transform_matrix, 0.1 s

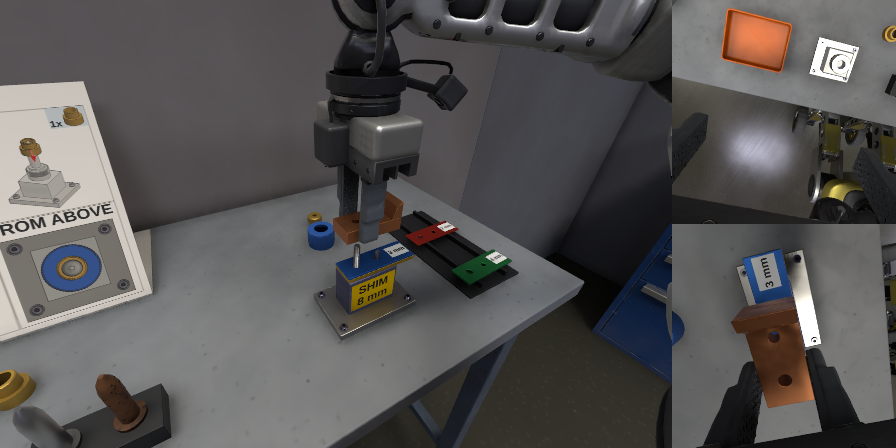R 352 -203 140, 1 0 -100, -100 2 -1, 34. L 299 373 349, 0 0 -100, 0 -100 0, 110. Base. Head -29 33. Camera 118 -44 319, 73 -41 -54, -49 -87 0
right matrix: -0.017 -1.000 0.005 0.352 -1.000 0.017 0.005 -0.203 -0.005 -0.005 -1.000 0.140; gripper: 0.034
left matrix: 1.000 0.001 0.001 0.299 0.001 -1.000 0.000 0.373 0.001 0.000 -1.000 0.349; gripper: 0.110
base: 0.000 0.000 0.000
head: -0.507 0.574

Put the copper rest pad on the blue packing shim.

right matrix: -0.010 -1.000 0.002 0.352 -1.000 0.010 -0.002 -0.207 0.002 -0.002 -1.000 0.128; gripper: 0.024
left matrix: 1.000 0.001 0.001 0.299 0.001 -1.000 0.000 0.373 0.001 0.000 -1.000 0.348
head: -0.506 0.574
